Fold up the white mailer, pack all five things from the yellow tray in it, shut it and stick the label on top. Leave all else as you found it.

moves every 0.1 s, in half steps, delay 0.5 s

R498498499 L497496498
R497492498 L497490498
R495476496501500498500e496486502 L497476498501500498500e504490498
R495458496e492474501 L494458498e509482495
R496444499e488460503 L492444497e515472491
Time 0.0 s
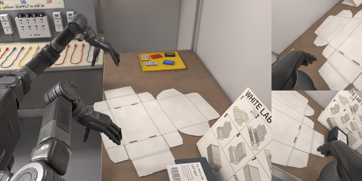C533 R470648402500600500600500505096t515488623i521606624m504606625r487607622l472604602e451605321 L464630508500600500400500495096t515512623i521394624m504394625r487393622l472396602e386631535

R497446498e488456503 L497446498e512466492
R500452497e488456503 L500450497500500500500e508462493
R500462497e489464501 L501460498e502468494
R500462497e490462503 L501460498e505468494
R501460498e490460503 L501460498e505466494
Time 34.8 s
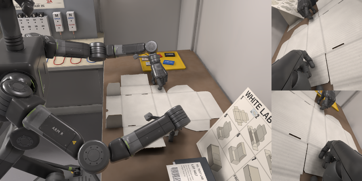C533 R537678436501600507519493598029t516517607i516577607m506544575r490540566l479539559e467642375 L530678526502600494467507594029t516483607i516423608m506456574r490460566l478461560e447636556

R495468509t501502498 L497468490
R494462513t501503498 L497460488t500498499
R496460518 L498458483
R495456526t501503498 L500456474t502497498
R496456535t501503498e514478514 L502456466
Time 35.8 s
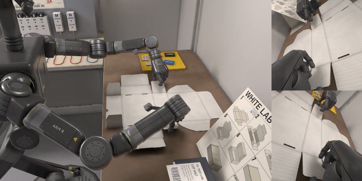C533 R537669440501600506519493598030t516516607i516577607m506544575r490540566l479539559e469638376 L530668522502600494467506594031t515485607i516423608m506456574r490460566l478461560e448632557

R503528554500534500500t501498500 L513528449500466500500
R504540547500534500500t501496501 L511540457499466502500t501504502
R503532541501534498500t500496501 L510534462498466499500t501504501
R499528530501532498500 L504528470500468497500t500503501
R497532520501528498500t500497500 L499530479500472497500
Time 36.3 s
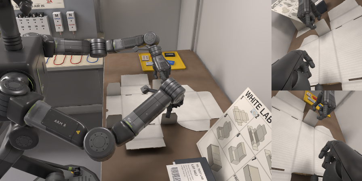C533 R536659454502600507532493595025t516520605i516577607m506544575r490540566l479539559e473635383 L532659508503600494454507588025t516479605i516423608m506456574r490460566l478461560e450631554

R497532513501522498500t500498500 L500532487498478499500
R499530507501516498500 L502532494498484499500t499501500e494512501
R499528504500508500500 L501526498t499500500
R499520504t499499500 L500518500500496500500
L498510499
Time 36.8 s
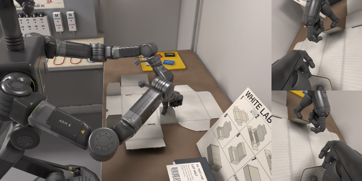C533 R538669465503600505558494581029t516517607i516577607m506544575r490540566l479539559e472641386 L535669498505600496430506571030t517484607i516423608m506456574r490460566l478461560e448638552

R497498500 L498500499
R498484499498498499500 L497484500501504498500
R498470496498492499500t500500499 L496468502501510498500
R496454489500480500500t500501499 L493452509500520500500t500499499
R495442481500472500500 L491444518500528500500
